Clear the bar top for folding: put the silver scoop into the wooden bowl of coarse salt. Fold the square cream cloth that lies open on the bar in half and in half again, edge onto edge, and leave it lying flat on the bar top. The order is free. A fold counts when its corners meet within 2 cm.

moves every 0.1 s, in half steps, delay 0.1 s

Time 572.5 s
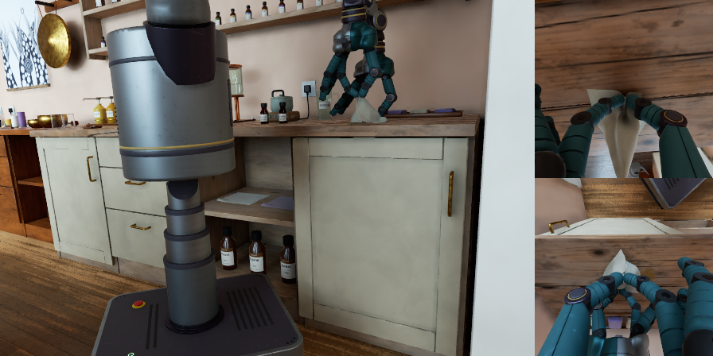C512 R585501599511598516414501551000t500484733i537624732m500510734r463639727e543340509 L607525629501600500581499441001t500519731i537336706m500490735r463336707e531360597

L496504499t500499500m500503499
Lt500487496i500504504m500519491r500504503
Lt500477490i500507506m500533481r500509507
Lt500472487i500510508m500541476r500510508
L496506499i500510508r500510508
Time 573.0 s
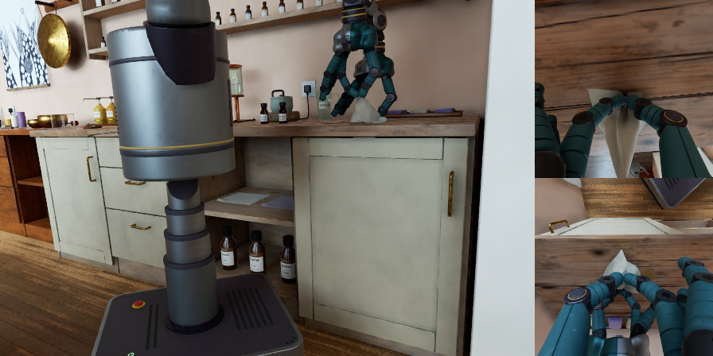C512 R585501599511598516414501551000t500484733i537624732m500510734r463639727e543340508 L607525629501600500581499441000t500518731i537343712m500492734r463344713e531360597

Li500510507r500510507
Li500510507r500511507
Li500511507r500511507
Li500511507r500511507
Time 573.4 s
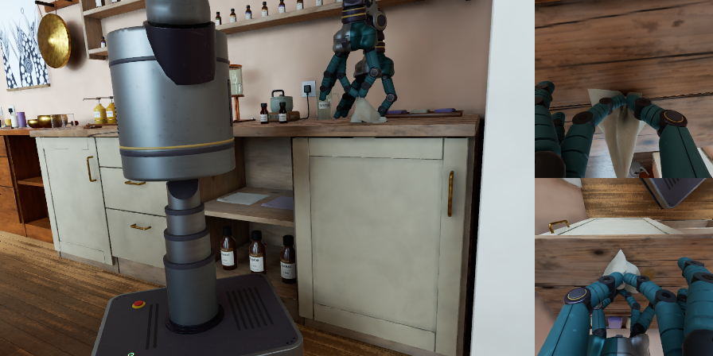C512 R585501599511598517414501551000t500484733i537624732m500510734r463639727e543340508 L607525629501600500581499441000t500518731i537355721m500492734r463357722e531360597

Li500511506r500511506
Li500511506r500511506
Li500510505r500510505
Li500509505r500508504
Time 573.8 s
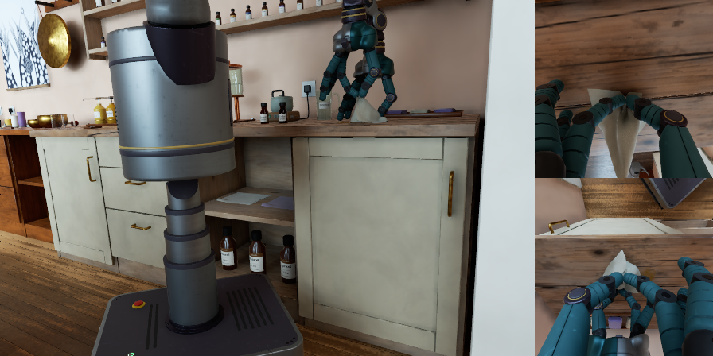C512 R585501599511598516414501551000t500484733i537624732m500510734r463639727e543340509 L607525629501600500581499441000t500518731i537369729m500492734r463370730e531360597

Li500507504
Li500504502r500503501
hold
hold
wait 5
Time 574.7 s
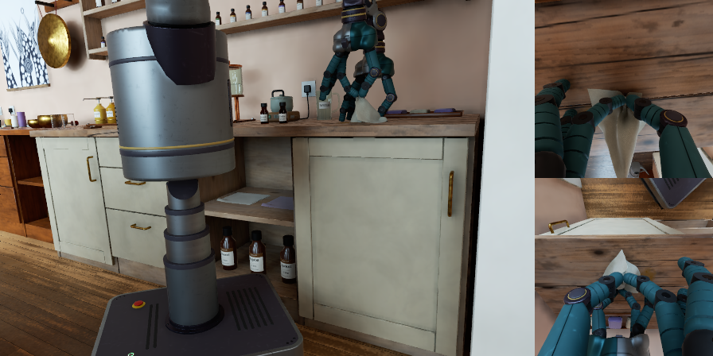C512 R585501599511598516414501551000t500484733i537624732m500510734r463639727e543340508 L607525629501600500581499441000t500518731i537376732m500492734r463376732e531360597

hold
hold
hold
hold
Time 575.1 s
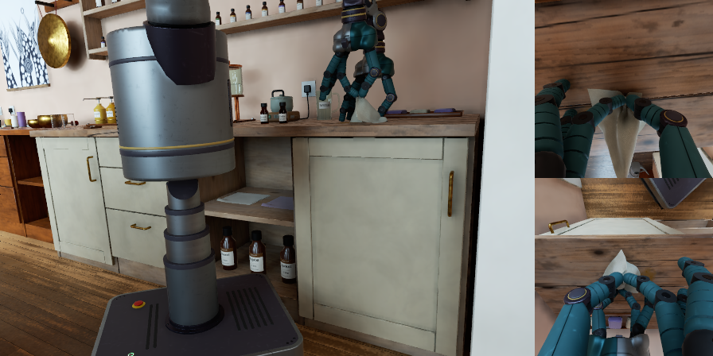C512 R585501599511598516414501551000t500484733i537624732m500510734r463639727e543340508 L607525629501600500581499441000t500518731i537376732m500492734r463376732e531360597

hold
hold
hold
hold
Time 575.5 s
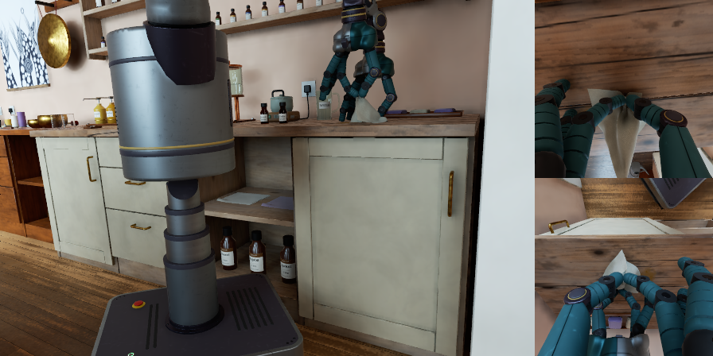C512 R585501599511598516414501551000t500484733i537624732m500510734r463639727e543340509 L607525629501600500581499441000t500518731i537376732m500492734r463376732e531360597

hold
hold
hold
hold
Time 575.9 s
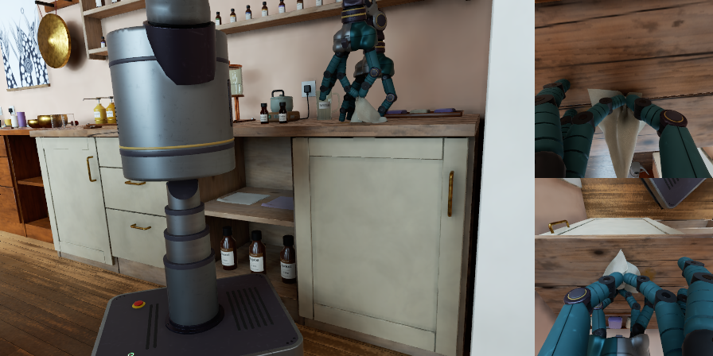C512 R585501599511598516414501551000t500484733i537624732m500510734r463639727e543340509 L607525629501600500581499441000t500518731i537376732m500492734r463376732e531360597

hold
hold
hold
hold
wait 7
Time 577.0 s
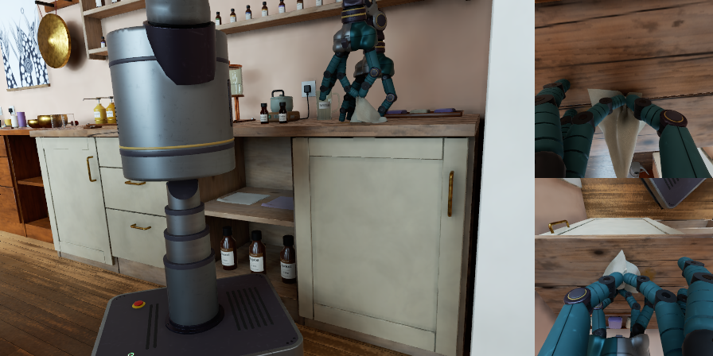C512 R585501599511598516414501551000t500484733i537624732m500510734r463639727e543340509 L607525629501600500581499441000t500518731i537376732m500492734r463376732e531360597

hold
hold
hold
L496494499
L496486499t500474487m500540476r500499500
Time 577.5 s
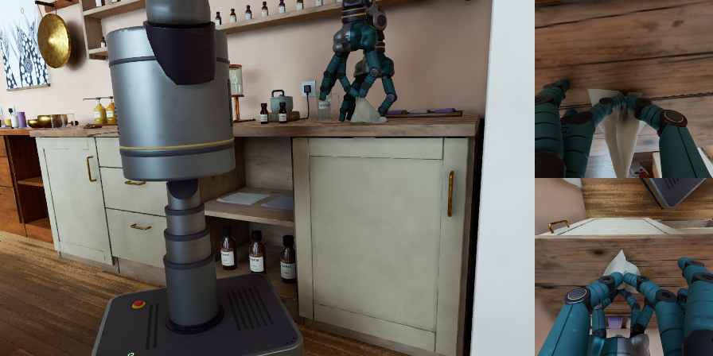C512 R585501599511598516414501551000t500484733i537624732m500510734r463639727e543340508 L607525629501600500581499441000t500518731i537376732m500492734r463376732e531360597

L498486498t500483491i500489495m500526484r500489495
L498490498t500502498i500474485m500499496r500478488
Lt500515501i500476486m500479500r500467479
Lt500518502i500474482m500475502r500471480
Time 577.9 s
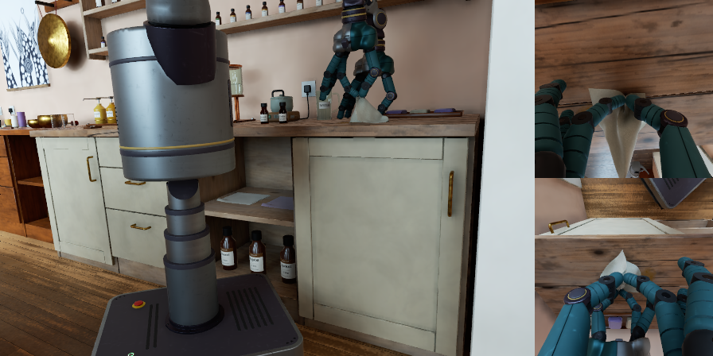C512 R585501599510598516414501551000t500484733i537624732m500510734r463639727e543340508 L607523629501600500581499441000t500518730i537364727m500491733r463365727e531359597

Li500481486
Lt500506501m500492501r500493494
Lm500499500
hold
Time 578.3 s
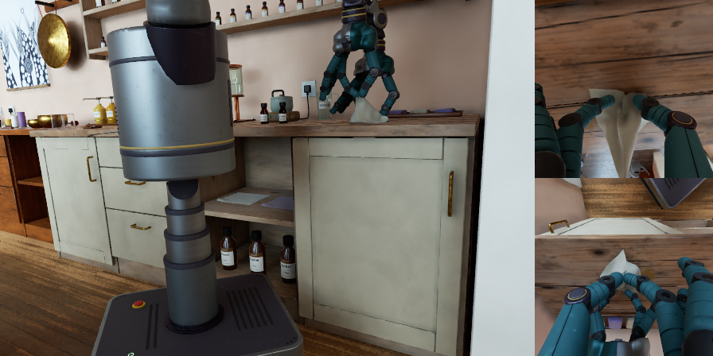C512 R585501599511598516414501551000t500484733i537624732m500510734r463639727e543340508 L607523629500600500581500441039t500535732i537336707m500467735r463336707e531359597

L498500500
L498504500
L498508500
L498508498
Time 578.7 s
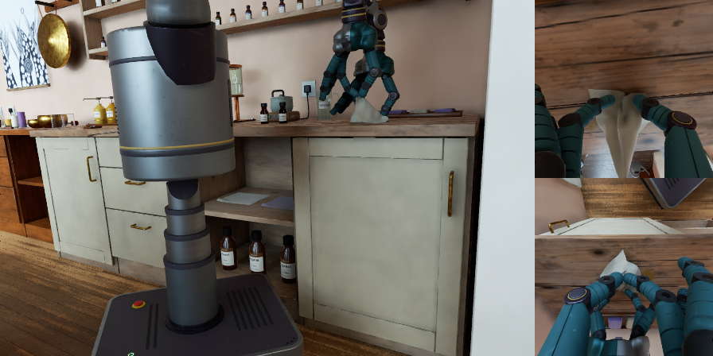C512 R585501599511598516414501551000t500484733i537624732m500510734r463639727e543339508 L607524629500600500581500441039t500535732i537335706m500468735r463338709e531360597

L498504498
hold
hold
hold
hold
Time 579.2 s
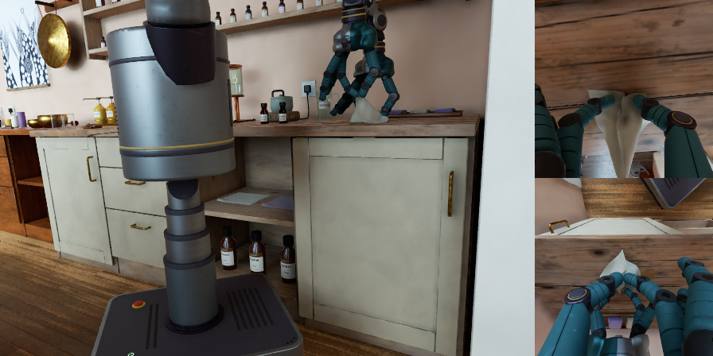C512 R585501599511598516414501551000t500484733i537624732m500510734r463639727e543340509 L607525629501600500581499441038t500534732i537335706m500468734r463338709e531360597

hold
hold
L496504501
Lt500501500
hold
hold
L498504498
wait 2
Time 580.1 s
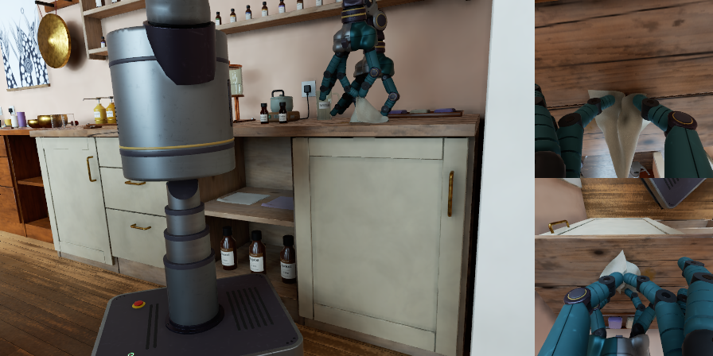C512 R585501599511598516414501551000t500484733i537624732m500510734r463639727e543340508 L607525629501600500581499441038t500534731i537335706m500468734r463338709e531360597

Lt500501501m500500501
hold
hold
hold
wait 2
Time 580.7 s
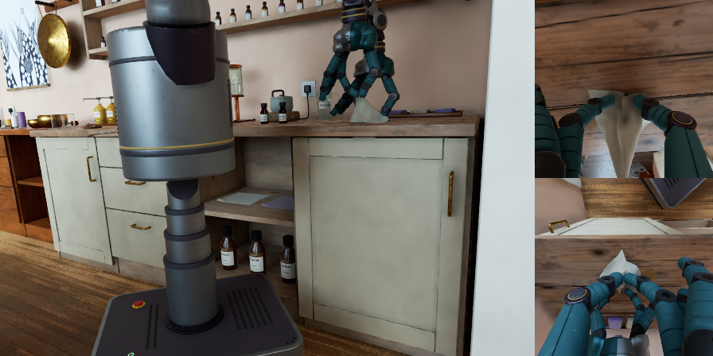C512 R585501599511598516414501551000t500484733i537624732m500510734r463639727e543340509 L607525629501600500581499441038t500534732i537335706m500468735r463338709e532361597

hold
hold
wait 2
Lt500502501m500498501
L496506501t500508501m500492501
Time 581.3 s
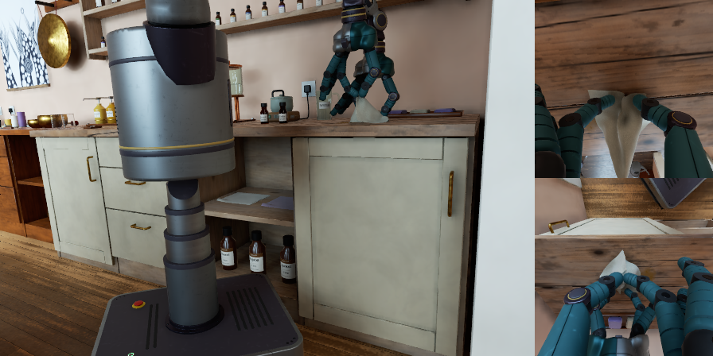C512 R585501599511598516414501551000t500484733i537624732m500510734r463639727e543340509 L607525629501600500581499441038t500534732i537335706m500468735r463338709e532361597

L494504501t500510500m500490500
L493502504t500510500m500489501
L491502504t500508500m500490501
L491502504
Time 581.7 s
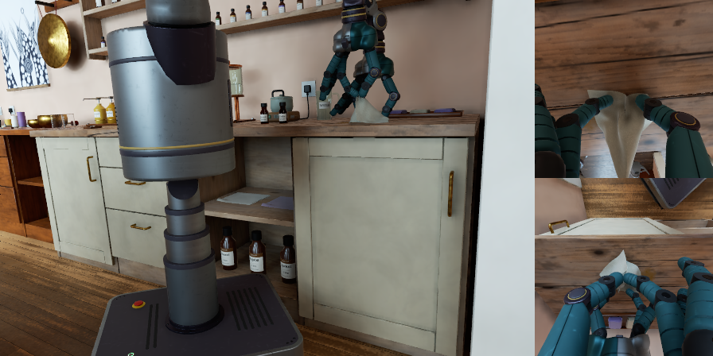C512 R585501599511598517414501551000t500484733i537624732m500510734r463639727e543340508 L607525629500600500581499441051t500542732i537335706m500463734r463338709e531360597

L493502504t500503500
Lt500494499i500502502m500507499r500500499
L494502501t500484496i500506505m500521495r500504503
Lt500474493i500510509m500535489r500507506
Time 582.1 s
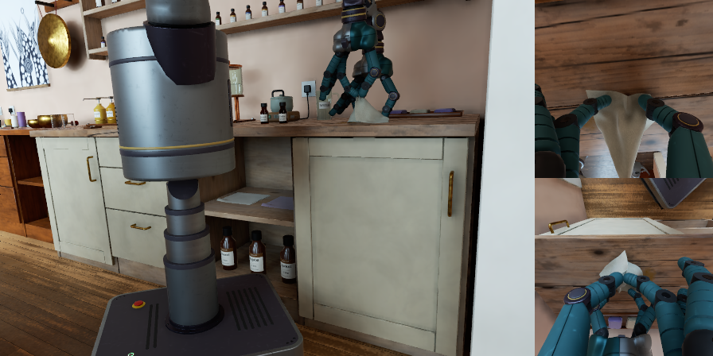C512 R585501599511598516414501551000t500484733i537624732m500510734r463639727e543340509 L606525630500600500581500441052t500544732i537336707m500463733r463341711e531360598

Lt500501501i500505504m500493502r500501501
Li500494495r500493494
Lt500514504i500492493r500494495
L498500498t500510503m500490503r500494494
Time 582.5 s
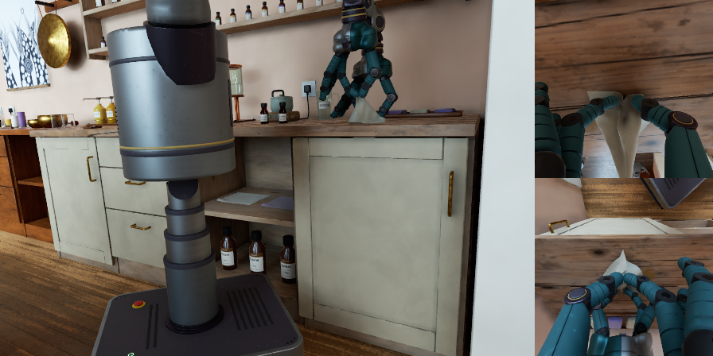C512 R585501599511598516414501551000t500484733i537624732m500510734r463639727e543340509 L606525630501600500581499441042t500537731i537339709m500467733r463344714e531360598

Lt500507502m500493502r500494494
Li500498498m500493502r500494494
Lm500493502r500496497
L496500499
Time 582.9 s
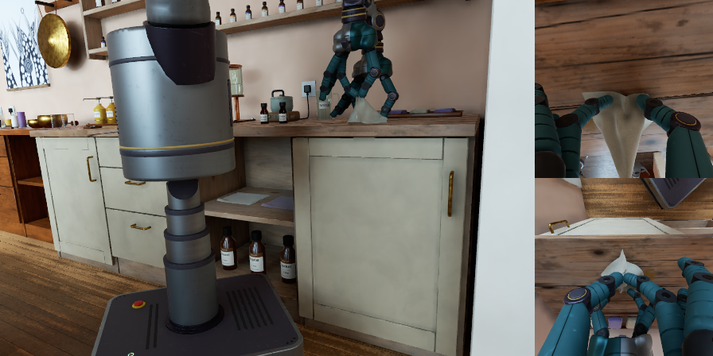C512 R585501599511598516414501551000t500484733i537624732m500510734r463639727e543340509 L606525630501600500581499441051t500543732i537338708m500463734r463345714e531360598

L496494499t500503500i500497497m500494502r500495496
L498488498t500501500r500494494
L498484500t500498499r500494494
L500484498t500493499i500497497m500506499
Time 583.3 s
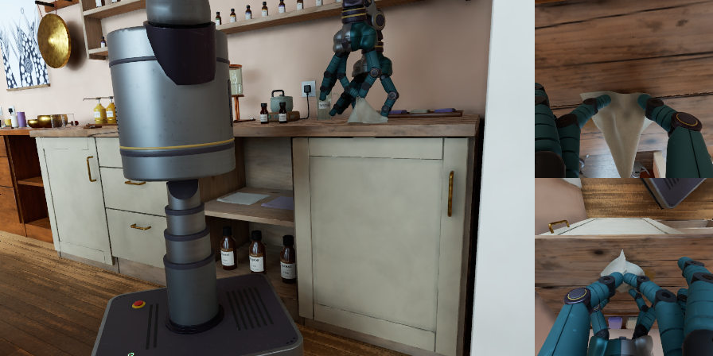C512 R585501599510598516414501551000t500484733i537624732m500510734r463639727e543340509 L606524630500600500581499441059t500545733i537338709m500458736r463340711e531359597

L505486493m500508499
L508490490t500494500i500497497
Lt500494500m500506500
L502496498t500496499i500497497m500506498r500501501
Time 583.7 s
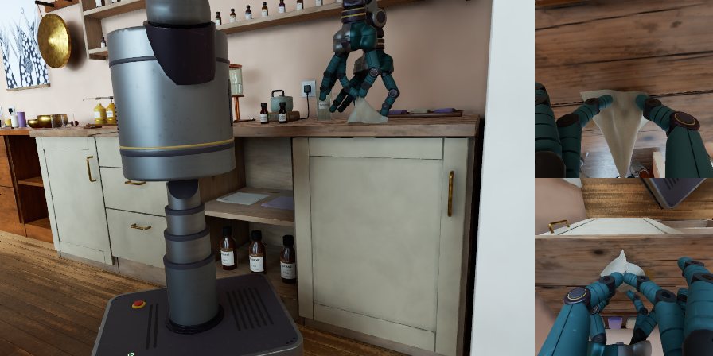C512 R585501599511598516414501551000t500484733i537624732m500510734r463639727e543340509 L607522629500600500581500441046t500538732i537340710m500464735r463336706e530358596

L500498498t500486496i500501500m500522493r500506505
L498498498t500497499i500496496m500504499r500500501
Lt500501501i500496496m500495502r500498499
Li500492492
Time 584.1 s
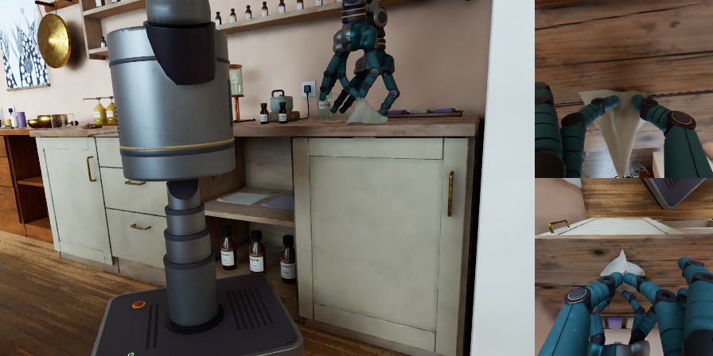C512 R585501599511598516414501551000t500484733i537624732m500510734r463639727e543340508 L607522629500600500581500441023t500530730i537344714m500479731r463339709e531359596

Li500496496
hold
Li500496497
Li500496496
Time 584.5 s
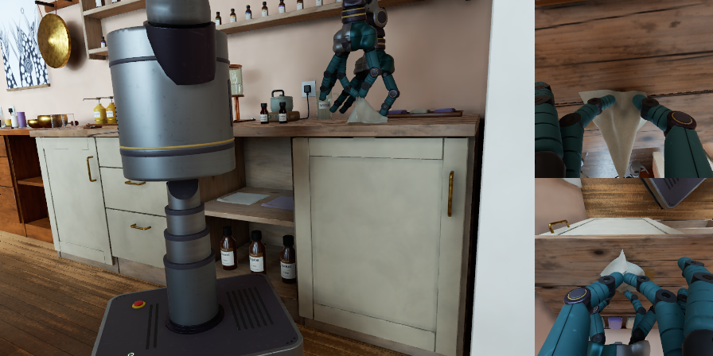C512 R585501599511598516414501551000t500484733i537624732m500510734r463639727e543340508 L607522629500600500581499441037t500534732i537345715m500469734r463336707e531359596

Li500494494
Li500494494
Li500495496
Li500494495
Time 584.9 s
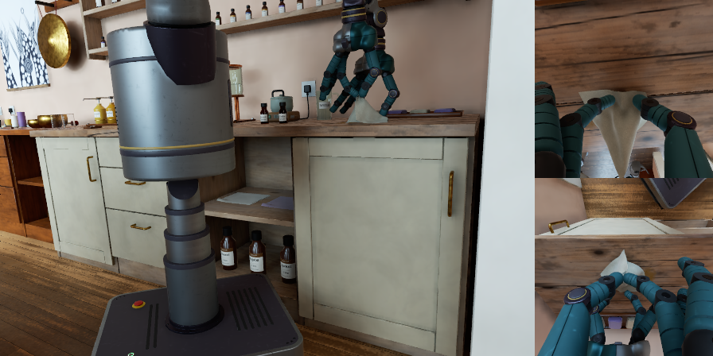C512 R585501599511598516414501551000t500484733i537624732m500510734r463639727e543340508 L607522629500600500581499441037t500534732i537346716m500468734r463336707e531359596

Li500495496
Li500494494
Li500494494
Li500494494
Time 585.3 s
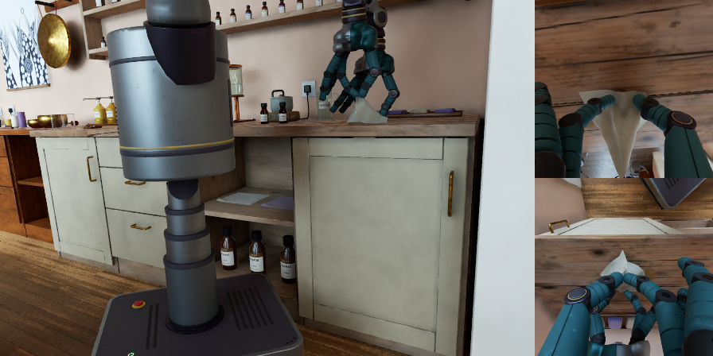C512 R585501599511598516414501551000t500484733i537624732m500510734r463639727e543340508 L607522629500600500581499441037t500534732i537342712m500468734r463336707e531359596

Li500493494
Li500489491
Li500494494
Li500497497
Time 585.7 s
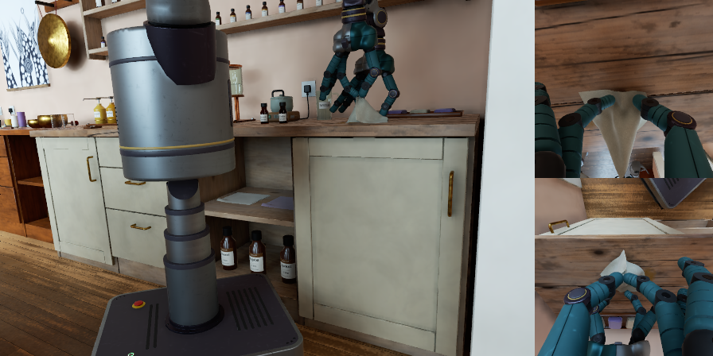C512 R585501599511598516414501551000t500484733i537624732m500510734r463639727e543340508 L607522629500600500581499441037t500534732i537338709m500468734r463336707e531359596

hold
hold
hold
hold
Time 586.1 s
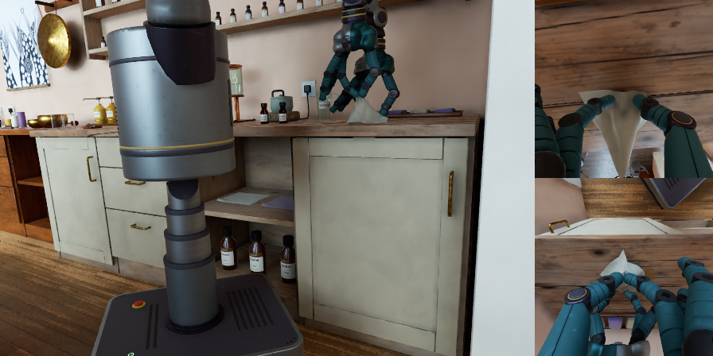C512 R585501599511598516414501551000t500484733i537624732m500510734r463639727e543340509 L607522629500600500581499441037t500534732i537335706m500468734r463336707e531359596

hold
hold
hold
hold
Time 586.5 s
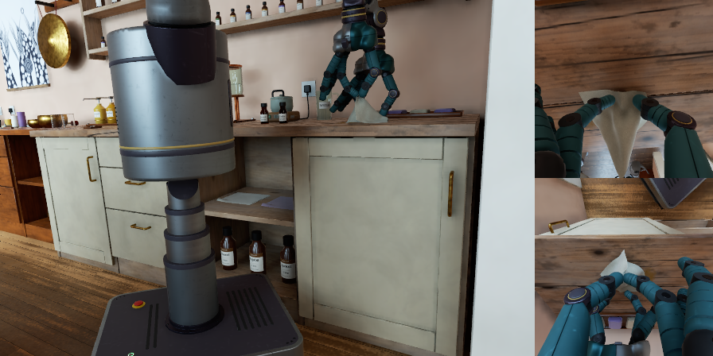C512 R585501599511598516414501551000t500484733i537624732m500510734r463639727e543340508 L607522629500600500581499441037t500534732i537335706m500468734r463336707e531359596

hold
hold
hold
hold
